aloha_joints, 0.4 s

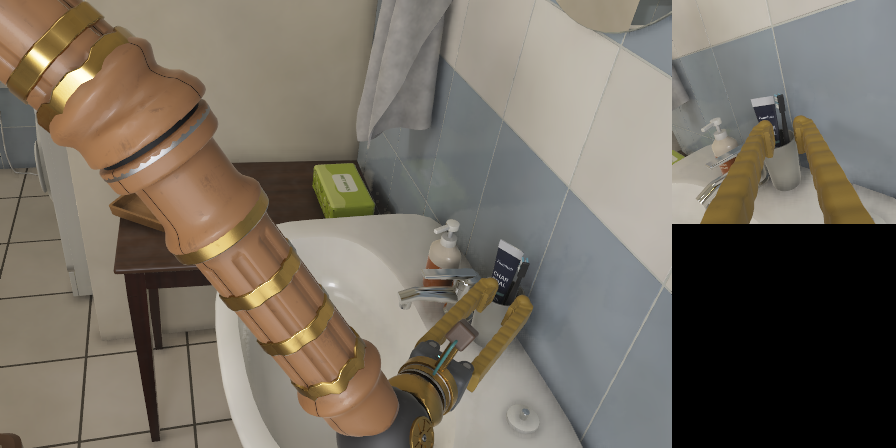R joints 23 43 102 108 67 -143, 1051 -132 959, 76 63 -14, 63 -77 -6, 27. Camera 620 -683 1539, 25 77 -59, 97 -24 9
[0.397, 0.747, 1.784, 1.885, 1.177, -2.487, 0.19]

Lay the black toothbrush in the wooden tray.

[0.374, 0.760, 1.762, 1.902, 1.162, -2.482, 0.19]
